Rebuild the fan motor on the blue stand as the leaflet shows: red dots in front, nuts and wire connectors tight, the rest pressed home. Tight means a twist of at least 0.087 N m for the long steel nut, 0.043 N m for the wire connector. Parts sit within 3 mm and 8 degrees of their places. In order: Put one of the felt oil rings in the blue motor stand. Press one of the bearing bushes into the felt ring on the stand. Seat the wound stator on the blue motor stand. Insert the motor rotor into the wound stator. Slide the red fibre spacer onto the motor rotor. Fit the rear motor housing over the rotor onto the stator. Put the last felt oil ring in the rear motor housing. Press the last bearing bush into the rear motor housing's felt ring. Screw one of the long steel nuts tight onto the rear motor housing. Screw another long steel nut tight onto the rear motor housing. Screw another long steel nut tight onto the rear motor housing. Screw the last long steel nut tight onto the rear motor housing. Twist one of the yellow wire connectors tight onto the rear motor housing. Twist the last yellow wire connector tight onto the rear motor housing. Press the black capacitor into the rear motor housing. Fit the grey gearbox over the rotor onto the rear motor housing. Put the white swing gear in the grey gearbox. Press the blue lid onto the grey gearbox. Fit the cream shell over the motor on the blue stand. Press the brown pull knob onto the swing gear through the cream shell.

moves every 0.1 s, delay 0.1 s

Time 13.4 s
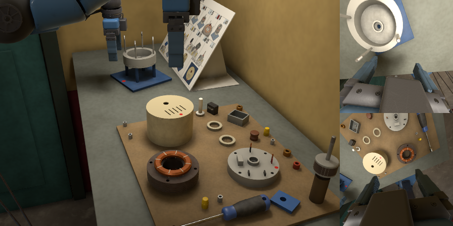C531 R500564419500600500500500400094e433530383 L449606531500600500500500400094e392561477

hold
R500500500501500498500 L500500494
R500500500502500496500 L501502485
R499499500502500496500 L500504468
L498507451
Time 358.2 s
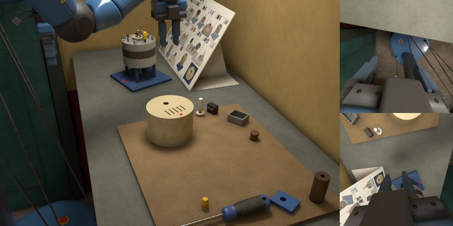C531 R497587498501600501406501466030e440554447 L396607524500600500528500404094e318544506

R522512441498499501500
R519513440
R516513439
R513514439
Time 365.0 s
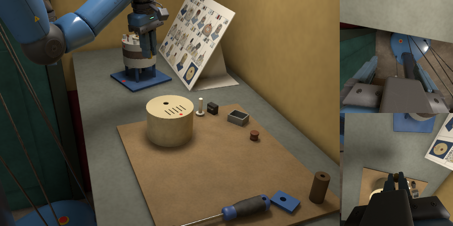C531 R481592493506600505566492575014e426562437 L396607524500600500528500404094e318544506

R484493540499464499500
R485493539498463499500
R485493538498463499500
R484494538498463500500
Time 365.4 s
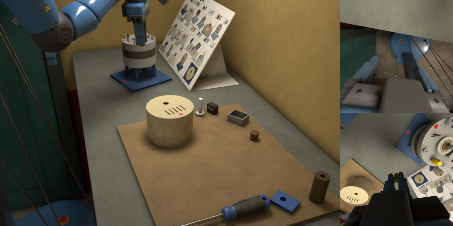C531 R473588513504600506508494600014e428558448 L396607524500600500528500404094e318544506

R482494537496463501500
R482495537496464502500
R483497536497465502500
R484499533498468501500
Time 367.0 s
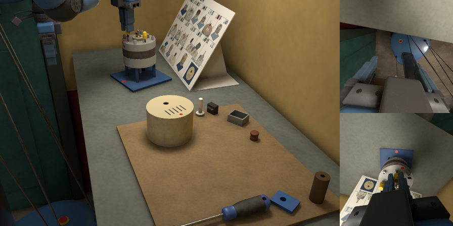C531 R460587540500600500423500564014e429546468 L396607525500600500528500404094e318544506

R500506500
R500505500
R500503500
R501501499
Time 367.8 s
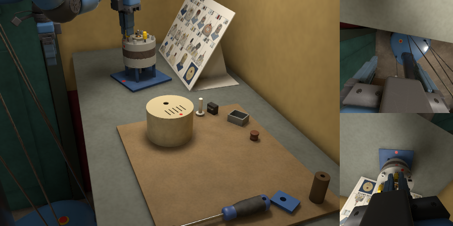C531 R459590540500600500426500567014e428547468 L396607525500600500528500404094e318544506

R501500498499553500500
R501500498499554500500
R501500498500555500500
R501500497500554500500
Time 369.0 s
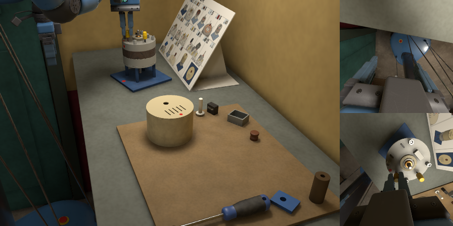C531 R459591540500600500600500496014e428547467 L396607525500600500528500404094e318544506

R500500498499555500500
R500500499499554500500
R501500499500554500500
R501500499500554500500
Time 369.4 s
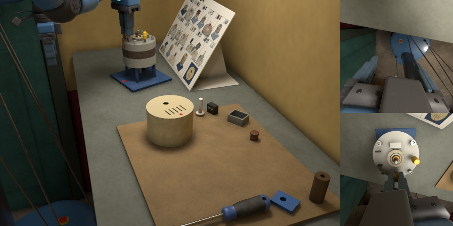C531 R459591540500600500564500423014e428547468 L396607525500600500528500404094e318544506

R501500499499554500500
R501500499499554500500
R501500499500554500500
R501500499500554499500
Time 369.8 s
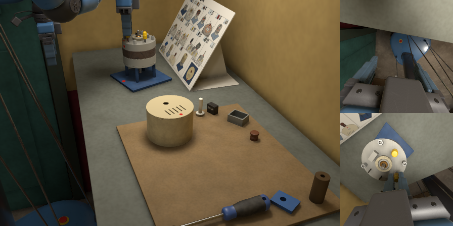C531 R459591540499600500487500401014e429547468 L396607525500600500528500404094e318544506

R501500499499554500500
R501500499499554500500
R502500499499554499500
R502500499499553499500
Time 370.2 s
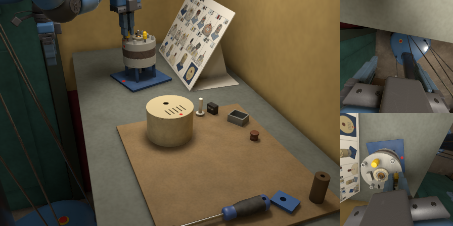C531 R459591540500600500418500442014e429547468 L396607525500600500528500404094e318544506

R502500499500554500500
R501500498500550500500
R501500498500531499500
R501500498499511500500
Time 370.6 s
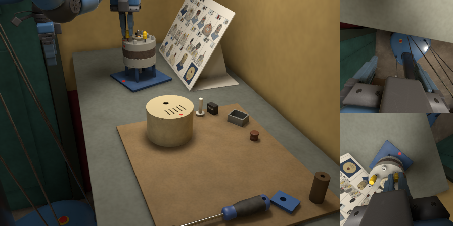C531 R459591540499600500401499513014e429547468 L396607525500600500528500404094e318544506

R501500498499502500500
hold
R500500499500500500500
hold
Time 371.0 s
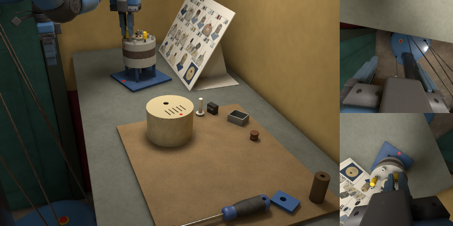C531 R459591540499600500402499518014e429547468 L396607525500600500528500404094e318544506

hold
hold
R500500500500500500500
hold
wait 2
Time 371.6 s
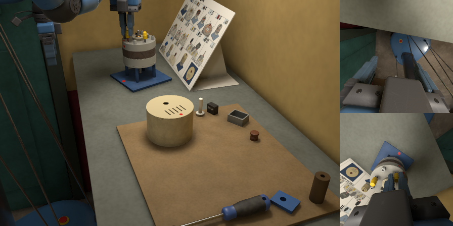C531 R459591540499600500402499518014e428547468 L396607524500600500528500404094e318544506

R500500500500500500515
R500500500500500500507
hold
hold
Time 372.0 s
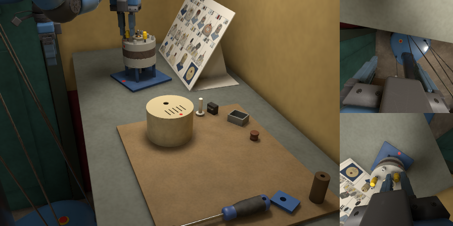C531 R459591540500600500402500518029e428547468 L396607524500600500528500404094e318544506

hold
hold
hold
R500499499500486500500
R501499499500465500500
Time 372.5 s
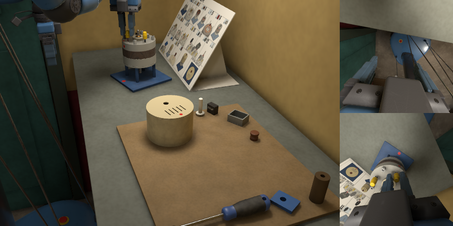C531 R459591540499600500402499518021e428547468 L396607524500600500528500404094e318544506

R502500499500453500500
R501500500500450500500
R500500500500450500500
R499500500500449500500
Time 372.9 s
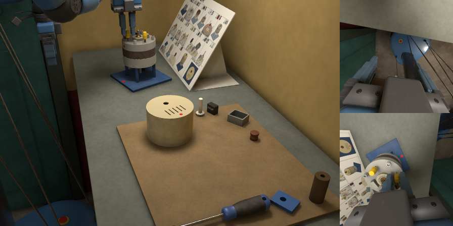C531 R460591539500600500410499456021e429547468 L396607524500600500528500404094e318544506

R499500500500449500500
R500499500500450500500
R500499500500450500500
R500500500500450500500
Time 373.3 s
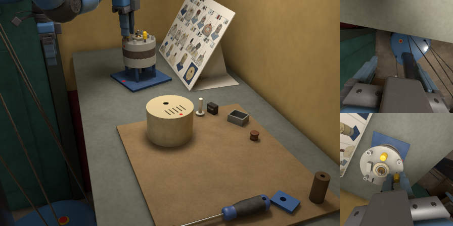C531 R460591540500600500467500406021e428547468 L396607524500600500528500404094e318544506

R500500499500450501500
R500499499500450501500
R500499500500449500500
R500500500500450500500
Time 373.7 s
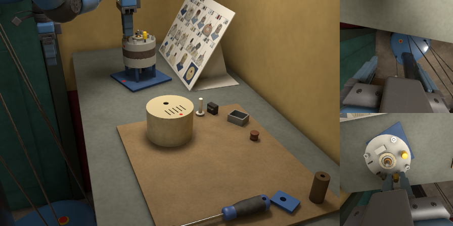C531 R460591539499600500542500409021e429547468 L396607524500600500528500404094e318544506

R499500500500450500500
R499500500501450500500
R500500500500449500500
R501499499500449500500
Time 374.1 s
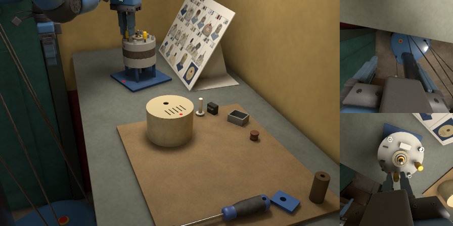C531 R460591540500600500593500464021e428547468 L396607525500600500528500404094e318544506

R500499500500450500500
R500500500500450500500
R500500500500450500500
R500500500500450500500
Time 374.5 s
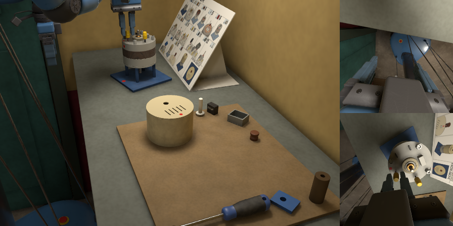C531 R460591540500600500595500531021e428547468 L396607524500600500528500404094e318544506

R500499500500449500500
R500499500500449500500
R500500500500450500500
R499500499500450500500
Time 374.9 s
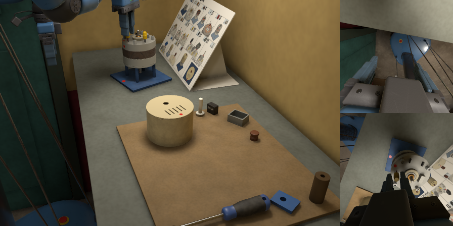C531 R460590540500600500538500593021e428547468 L396607524500600500528500404094e318544506

R499499499500450501500
R500500500500450501500
R501500500501450500500
R500500500501450500500
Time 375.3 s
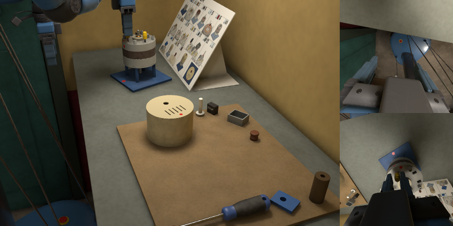C531 R459590539499600499462500593021e429547468 L396607524500600500528500404094e318544506

R500499500500463500500
R500499500500483500500
hold
R500500500500500500487
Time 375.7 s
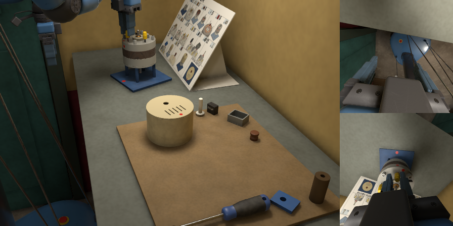C531 R460590539500600500421500561021e429547468 L396607524500600500528500404094e318544506

hold
hold
hold
hold
